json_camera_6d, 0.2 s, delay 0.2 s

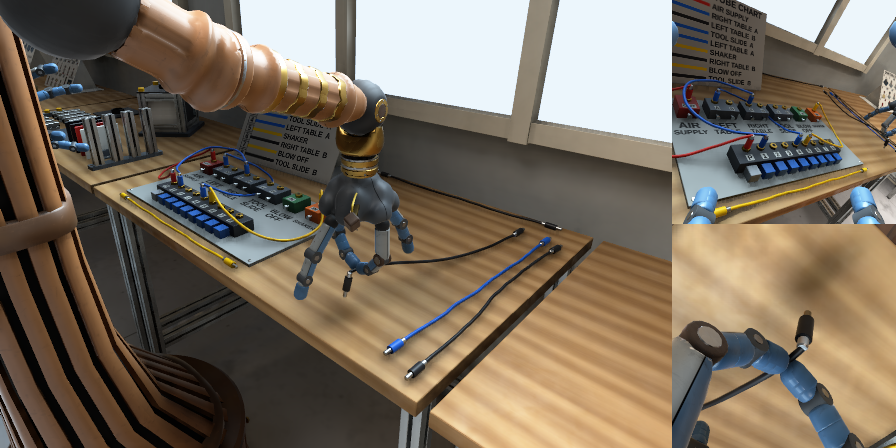R 40 78 836, 1 90 44, -60 -35 72, 0, tips 0 -9 166, 121 0 175, 0 10 166, -121 0 174. L -662 -279 1167, 98 -10 16, 4 -71 -70, 195, tips 0 110 179, 110 0 179, 0 -109 179, -109 0 179. Camera 505, 0 -90 -44
{"right": {"position": [0.040, 0.078, 0.836], "rotation": [-0.800, 0.274, -0.534, -0.600, -0.347, 0.721], "gripper": 0.000, "thumb": [0.000, -0.009, 0.166], "index": [0.121, 0.000, 0.175], "middle": [0.000, 0.010, 0.166], "ring": [-0.121, 0.000, 0.174]}, "left": {"position": [-0.662, -0.279, 1.167], "rotation": [-0.189, -0.699, 0.690, 0.044, -0.708, -0.705], "gripper": 0.195, "thumb": [0.000, 0.110, 0.179], "index": [0.110, 0.000, 0.179], "middle": [0.000, -0.109, 0.179], "ring": [-0.109, 0.000, 0.179]}}

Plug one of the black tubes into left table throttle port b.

{"right": {"position": [0.040, 0.070, 0.835], "rotation": [-0.800, 0.272, -0.535, -0.600, -0.349, 0.720], "gripper": 0.000, "thumb": [0.000, -0.001, 0.160], "index": [0.121, 0.000, 0.174], "middle": [0.000, 0.000, 0.159], "ring": [-0.121, 0.000, 0.174]}, "left": {"position": [-0.662, -0.279, 1.167], "rotation": [-0.189, -0.697, 0.691, 0.044, -0.709, -0.703], "gripper": 0.195, "thumb": [0.000, 0.110, 0.179], "index": [0.110, 0.000, 0.179], "middle": [0.000, -0.110, 0.179], "ring": [-0.110, 0.000, 0.179]}}
